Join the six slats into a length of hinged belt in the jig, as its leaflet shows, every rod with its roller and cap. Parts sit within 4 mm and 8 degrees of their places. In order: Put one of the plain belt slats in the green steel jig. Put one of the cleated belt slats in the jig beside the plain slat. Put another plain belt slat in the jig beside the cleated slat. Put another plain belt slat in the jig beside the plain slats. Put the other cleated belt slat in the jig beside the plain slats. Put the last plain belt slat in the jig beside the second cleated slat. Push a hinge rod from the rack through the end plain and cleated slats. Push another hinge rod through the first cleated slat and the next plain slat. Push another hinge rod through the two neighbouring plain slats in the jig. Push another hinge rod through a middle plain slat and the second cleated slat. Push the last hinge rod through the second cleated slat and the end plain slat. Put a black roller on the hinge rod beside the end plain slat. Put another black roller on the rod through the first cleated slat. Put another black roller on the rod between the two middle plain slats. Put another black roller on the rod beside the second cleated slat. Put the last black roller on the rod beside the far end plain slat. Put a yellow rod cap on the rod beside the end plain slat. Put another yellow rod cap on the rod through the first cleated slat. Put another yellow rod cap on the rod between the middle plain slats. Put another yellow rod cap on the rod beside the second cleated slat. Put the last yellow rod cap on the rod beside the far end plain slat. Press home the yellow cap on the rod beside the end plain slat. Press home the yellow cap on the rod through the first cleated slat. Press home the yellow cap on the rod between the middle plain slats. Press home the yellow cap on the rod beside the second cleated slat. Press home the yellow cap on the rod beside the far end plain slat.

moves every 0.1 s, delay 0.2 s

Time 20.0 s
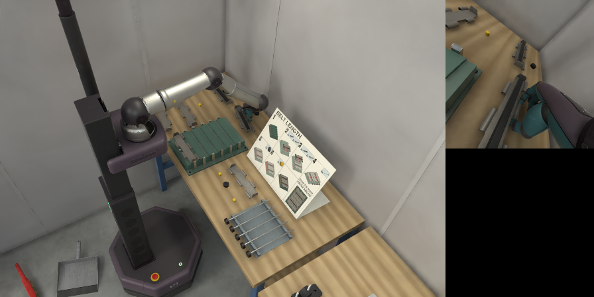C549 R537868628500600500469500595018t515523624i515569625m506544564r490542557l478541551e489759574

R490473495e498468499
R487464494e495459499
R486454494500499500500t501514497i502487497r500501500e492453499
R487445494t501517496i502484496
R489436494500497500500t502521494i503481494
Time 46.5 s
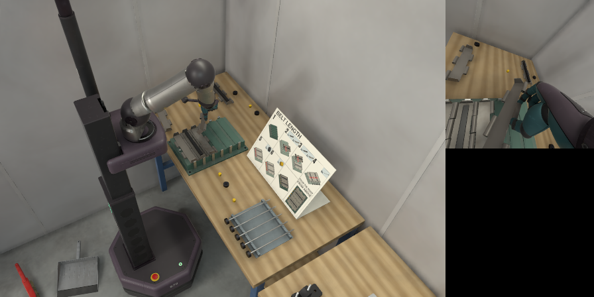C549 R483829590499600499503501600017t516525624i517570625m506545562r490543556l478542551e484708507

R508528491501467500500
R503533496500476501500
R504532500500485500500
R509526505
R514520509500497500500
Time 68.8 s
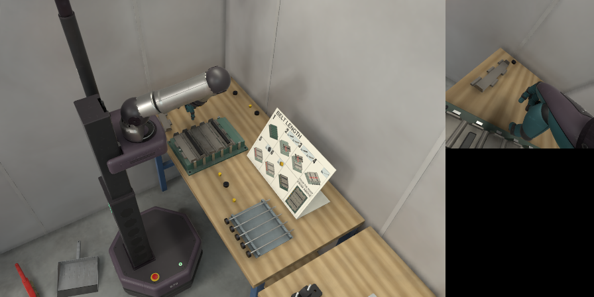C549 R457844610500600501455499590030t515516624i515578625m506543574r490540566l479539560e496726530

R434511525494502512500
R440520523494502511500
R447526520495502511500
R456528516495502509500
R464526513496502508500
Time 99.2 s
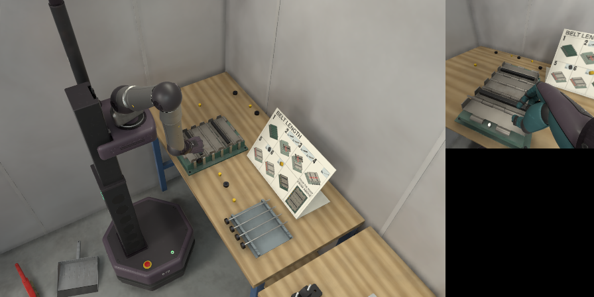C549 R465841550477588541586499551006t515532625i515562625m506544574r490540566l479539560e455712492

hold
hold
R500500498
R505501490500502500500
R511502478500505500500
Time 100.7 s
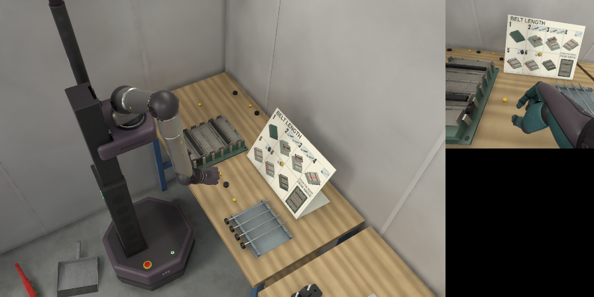C549 R488846509490588547598500521006t515532625i515562625m506544574r490540566l479539560e453716486

R535508435500529499500
R534508435499532499500
R534507435499535500500e494514487
R534507436500538500500
R534507436500539500500
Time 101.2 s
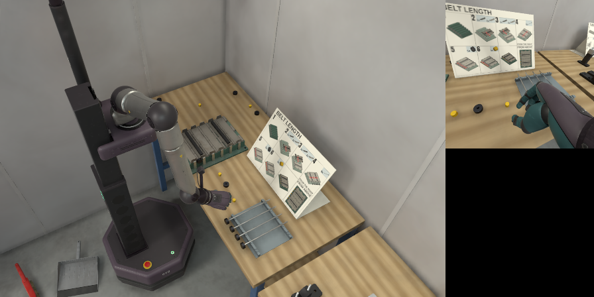C549 R504849481509588548598499483006t515532625i515562625m506544574r490540566l479539560e451723480

R534508438500540500500
R532507441499538500500
R530507446500535500500
R526506454500530500500
R522505462500525500500
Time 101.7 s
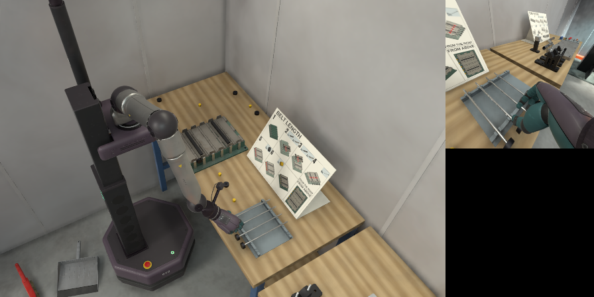C549 R519853454532587537575500434006t515532625i515562625m506544574r490540566l479539560e451729476

R516503472499519500500
R511502482499514500500
R505501490
hold
hold
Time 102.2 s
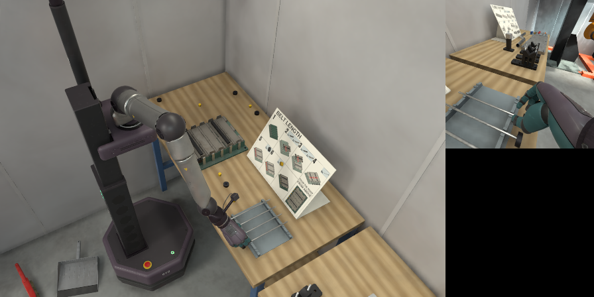C549 R527854440542587525551500414006t515532625i515562625m506544574r490540566l479539560e457734479

hold
hold
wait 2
R500503501
R500507501
R500514501500500501500
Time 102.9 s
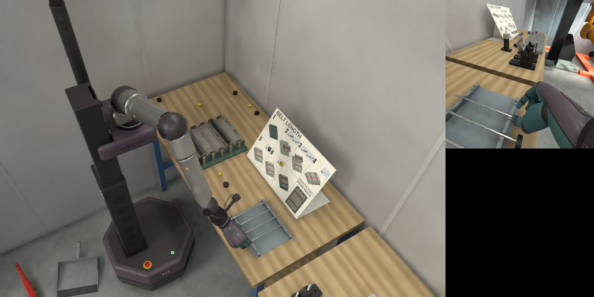C549 R527855439542587524550500413006t515532625i515562625m506544574r490540566l479539560e459735480

R499519500
R499522500
R499522501t500506500i500496501
R499518501
R499513501i501495500
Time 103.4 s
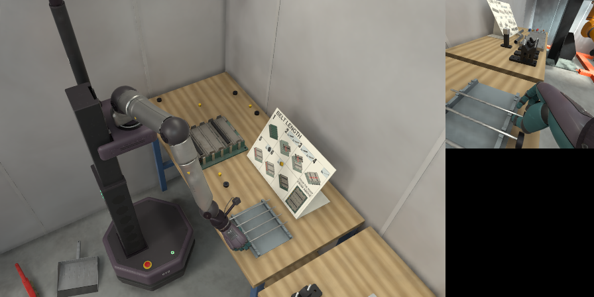C549 R527862439541588524550500413006t515532625i515562625m506544574r490540566l479539560e460740479

Rt500505500i501492500
Rt500505500
Rt500505500i501493499
Rt500503499i501494498
Rt501507497i501493497m500500497r500500498l500500498
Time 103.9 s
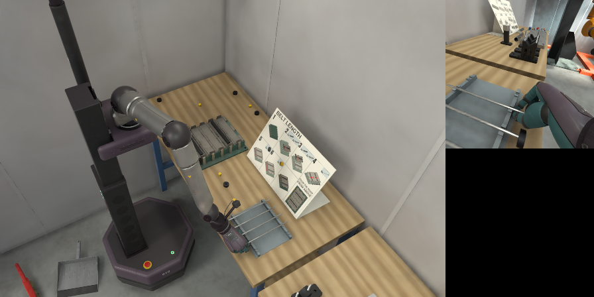C549 R527866439542588524550500413000t515539625i516555626m506544574r490540566l479539560e461745479

Rr500500497
R498499501501500498500t501508497i501495498m500500497l501500497
R498498501502500496500t501507497m500500497r500500497
R497497501505500492500t501507498m500500497r500500497l500500498
R497496501507500488500
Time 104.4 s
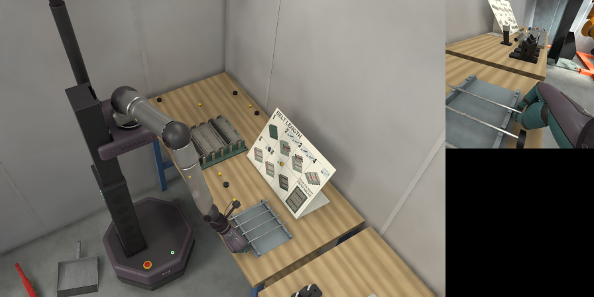C549 R527866439542587525550500413000t515538625i516552626m506544571r490540563l479539557e461745479

R496492500508500485500m500500497r499501498l500501498
R497487500508500486500
R498480501506499489500
R499474503504498493500
R497474510502493497500
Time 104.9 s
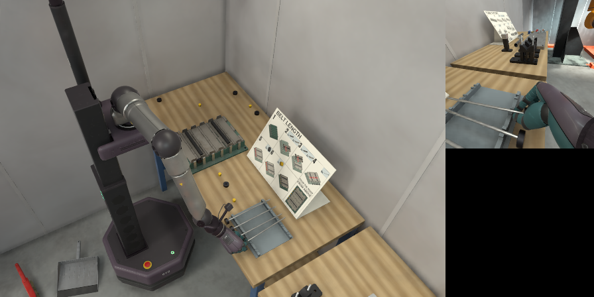C549 R527863439556576532550500413000t514537625i517551625m506544566r490541560l479540555e453747472

R496479519501486499500
R494487529500477500500
R492495537500470500500
R491499543500466500500t503509497i500498499r500501499l500501499
R490502547500464500500
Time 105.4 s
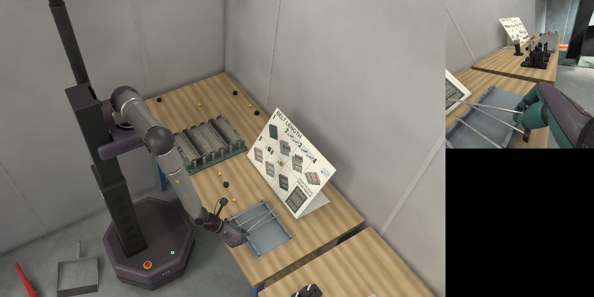C549 R526855446552574543564500423000t514537625i517551625m506544566r490541560l479540554e448742470

R490502548500463500500
R490503548500463500500
R491502548500463500500
R491503549500463500500
R491502549500463500500
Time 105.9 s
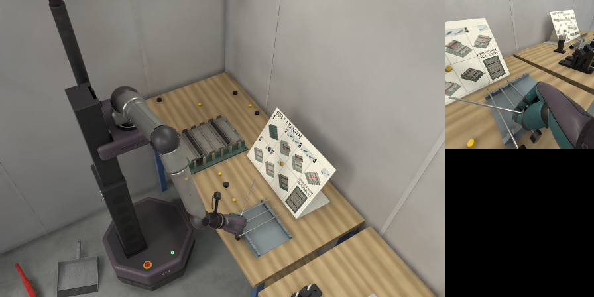C549 R521856465524574563593499465000t515537625i517551625m506544566r490542559l478541554e452743472

R491502549500463500500
R492502548500464500500e524512519
R492502546500466501500e523512519
R493501541500469501500
R494501536500474500500
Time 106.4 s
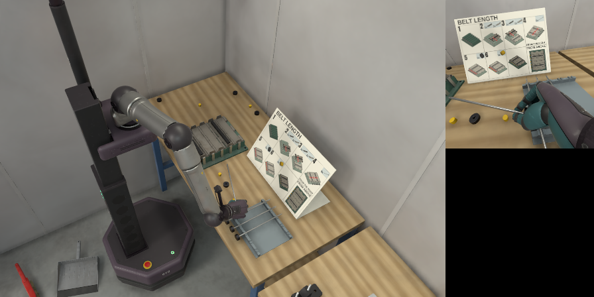C549 R517857486489574566599500516000t515537625i517551625m506544566r490542559l478541554e462747479

R495501529500479500500
R496500521500485500500
R497500513500491500500
hold
R498499503501498500500
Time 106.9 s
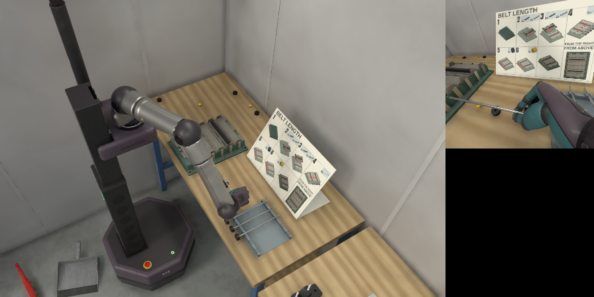C549 R514858498468575558588500548000t515537625i517551625m506544566r490542559l478541554e470750487

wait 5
R499499500
hold
hold
R498498501499501500500
R497497502498503499500
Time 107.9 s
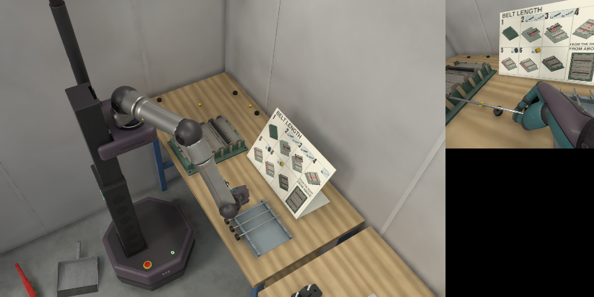C549 R514858499466574558587500550000t515537625i517551625m506544566r490542559l478541554e471751488

R496496504497504498500
R496496504496505497500
R496497505497504498500
R497498504498503499500
R497499504
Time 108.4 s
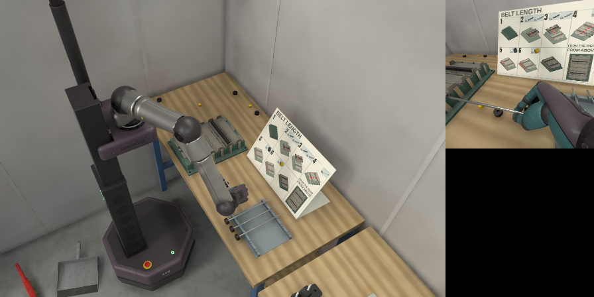C549 R513857500471577557589500546000t515537625i517551625m506544566r490542559l478541554e470747488

R498499503
hold
hold
hold
hold
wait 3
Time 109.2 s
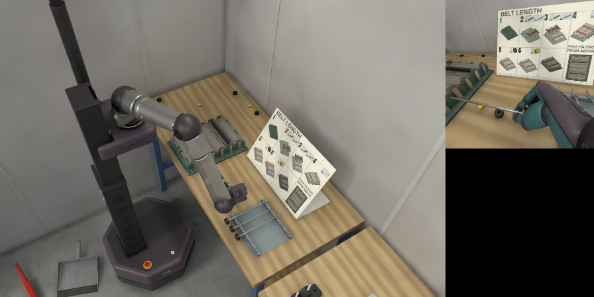C549 R513857502472577557590500544000t515537625i517551625m506544566r490542559l478541554e470744488

R498499502
R497499503
R496499505
R495499506
R495500507
R495500507
R496501507e499500498
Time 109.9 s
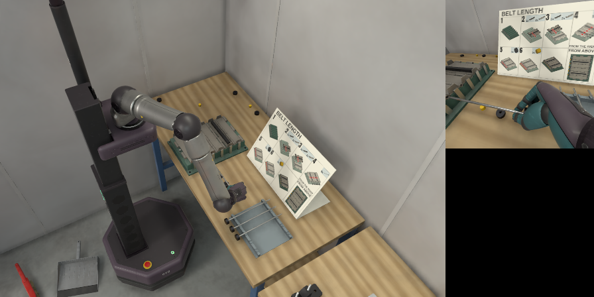C549 R512857503472577557590500544000t515537625i517551625m506544566r490542559l478541554e470744488

R496502507
R497503507
R496503507
R497501506
R496500505
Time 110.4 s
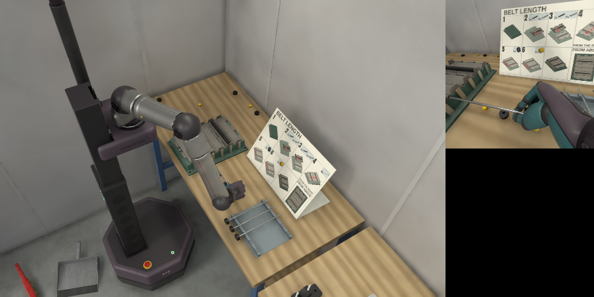C549 R511858506472577557590500544000t515537625i517551625m506544566r490542559l478541554e470743488

hold
hold
hold
hold
R496499506499500500500
R492499512
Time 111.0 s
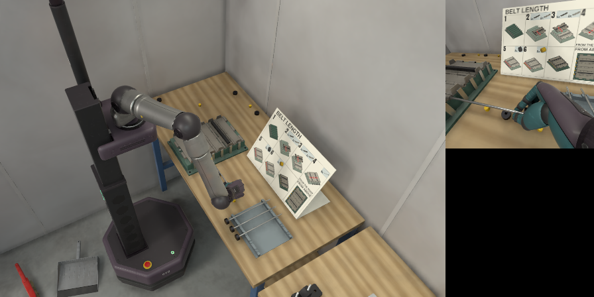C549 R510859507472577557590500544000t515537625i517551625m506544566r490542559l478541554e470743488

R487498522497500499500
R483498528497500498500e497483503
R480497532496500497500e496481503
R479498534496500498500e495482502
R479498534495500498500e495483502
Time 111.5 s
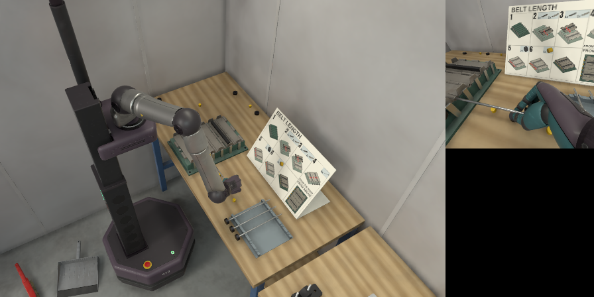C549 R506859514473579554590500544000t515537625i517551625m506544566r490542559l478541554e470739490

R479498535495500498500
R478498535496500498500
R479498535496500498500
R479498535496500498500
R479498534496499498500e493493495
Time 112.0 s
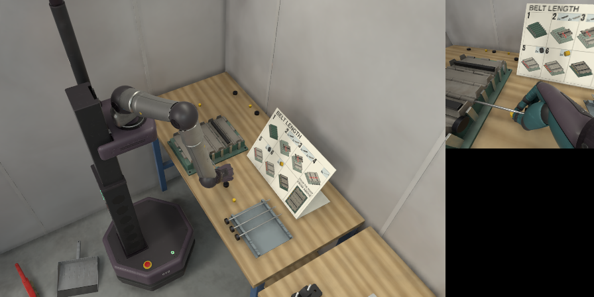C549 R498858528475584549590500544000t515537625i517551625m506544566r490542559l478541554e468732490

R479497535496499497500e491496492
R479498534496500497500t501507498
R482498529496500498500t500502499i500499500
R486499522497500499500t500499500i500501500
R491499513t500497500i499503501
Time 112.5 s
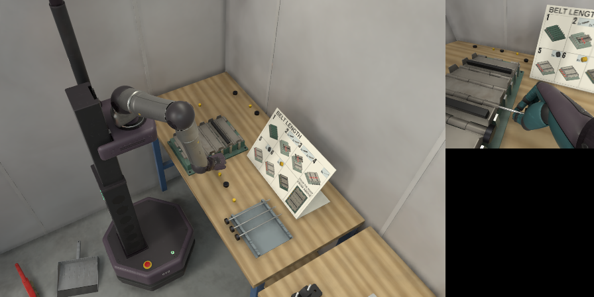C549 R490858542478587544590500545000t515537625i517551625m506544566r490542559l478541554e465730488

R495499506t500495500i499505501
Rt501492499i498513500m500500504r500499503l500500502
Rt501495499i499511499m500500506r500498503
Rt500501500i499506499m500500506r500498504l501498503
Rt500504500m500499503r500499503l501498503
